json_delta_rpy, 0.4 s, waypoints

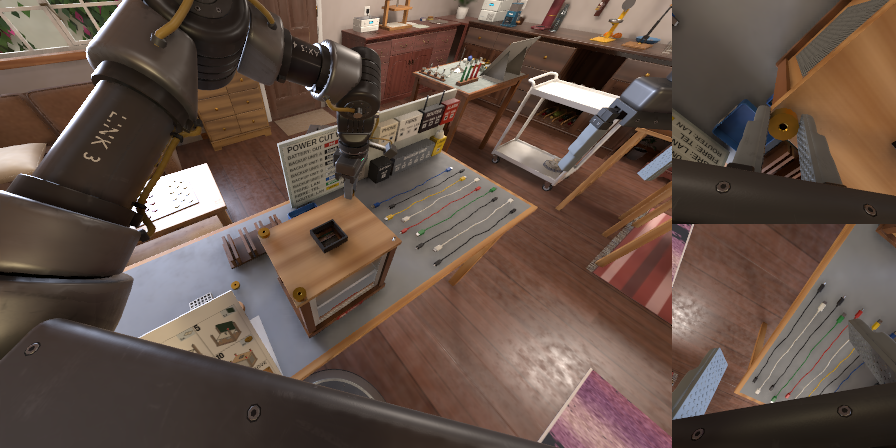R 521 -361 1232, 0 0 -100, 0 100 0, 110. L 590 71 1041, 1 0 -100, -98 19 -1, 26. Base. Head 12 50. Camera 126 15 1454, 63 13 -77, 21 -98 0

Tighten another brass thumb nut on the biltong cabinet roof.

{"right": {"position": {"x": -0.4, "y": 0.5, "z": 0.5}}, "left": {"position": {"x": -1.2, "y": 0.5, "z": -0.8}, "rotation": {"roll": 0.2, "pitch": 0.1, "yaw": -17.8}, "grip": 0.37}, "base": {"forward": 0.1, "left": 0.0, "turn_left": 0.0}}
